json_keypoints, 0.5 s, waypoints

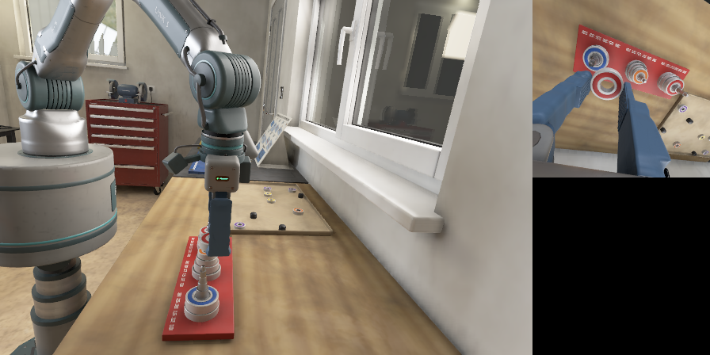R 292 -573 925, 4 9 -99, 35 93 10, 46. Base. Camera 116 -991 1156, 51 81 -27, 86 -51 9
{"arm": {"points": [287.4, -584.6, 1044.6, 280.7, -604.0, 921.9, 303.8, -542.6, 928.7]}, "base": [0.0, 0.0, 0.000]}

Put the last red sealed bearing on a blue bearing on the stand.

{"arm": {"points": [263.4, -609.7, 1032.7, 257.6, -625.1, 910.6, 279.4, -573.6, 916.0]}, "base": [0.0, -0.2, 0.000]}
